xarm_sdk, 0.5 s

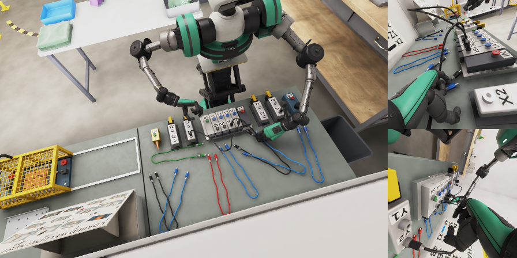R 371 -263 141, 86 23 -46, -26 97 0, 11, tips 18 29 106, 17 65 107, 7 43 74, -10 40 66, -21 39 59. L 492 77 12, -35 -9 -93, -25 97 0, 41, tips 13 -10 118, 14 -88 121, 6 -44 74, -10 -40 66, -21 -39 60. Base. Camera 863 -331 992, -46 4 -89, 25 96 -9
right.set_servo_cartesian([370.8, -263.2, 141.5, 179.8, 62.6, -165.2])
right.set_gripper_position(94)
right.move_thumb(17.8, 28.9, 106.3)
right.move_index(17.5, 65.4, 107.3)
right.move_middle(6.5, 43.5, 74.1)
right.move_ring(-9.9, 40.3, 65.9)
right.move_little(-21.1, 38.7, 59.5)
left.set_servo_cartesian([491.6, 77.5, 12.3, -179.8, -21.2, -165.9])
left.set_gripper_position(359)
left.move_thumb(12.6, -10.1, 117.5)
left.move_index(14.5, -87.6, 121.1)
left.move_middle(6.1, -43.7, 74.2)
left.move_ring(-9.8, -40.1, 66.3)
left.move_little(-21.4, -38.9, 59.9)
base.move(0.0, 0.0, 0.0)

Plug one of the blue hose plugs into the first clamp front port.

right.set_servo_cartesian([370.8, -263.0, 141.4, 179.8, 62.6, -165.2])
right.set_gripper_position(97)
right.move_thumb(17.5, 28.1, 106.3)
right.move_index(17.4, 65.5, 107.1)
right.move_middle(6.5, 43.5, 73.8)
right.move_ring(-9.9, 40.3, 65.4)
right.move_little(-20.5, 38.8, 58.8)
left.set_servo_cartesian([488.4, 90.2, 11.5, -179.9, -21.3, -165.8])
left.set_gripper_position(350)
left.move_thumb(13.6, -10.1, 117.5)
left.move_index(15.5, -85.9, 121.1)
left.move_middle(6.0, -43.7, 74.6)
left.move_ring(-9.8, -40.0, 66.6)
left.move_little(-20.8, -39.1, 59.7)
base.move(0.0, -0.2, 0.0)
